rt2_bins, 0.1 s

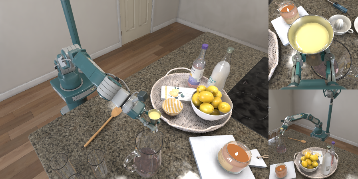R 833 -35 274, 85 26 -46, 28 -96 -2, 21. Base. Camera 1030 -324 776, -52 50 -70, 70 71 -1

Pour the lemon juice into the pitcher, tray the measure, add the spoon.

0 128 129 127 133 129 125 200 128 128 128
